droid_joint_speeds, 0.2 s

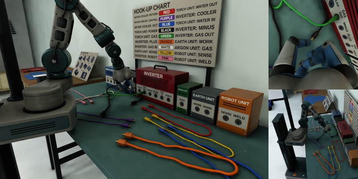R joints -66 78 9 138 -15 15 56, 477 161 99, 34 18 -92, 46 -89 0, 25, tips 0 -22 157, -13 0 126, 0 22 157, 24 0 96. Torso joints 594. Base. Camera 138 -742 391, 37 88 -28, 92 -39 -2

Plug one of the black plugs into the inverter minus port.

[-0.26, 0.10, 0.48, -0.40, 0.06, -0.12, 0.11, 0.84, 0.000, 0.000, 0.000, 0.000, 0.000, 0.000, 0.000, 0.000, 0.000, 0.000, 0.000, 0.000, 0.004, 0.000, 0.000, 0.00]
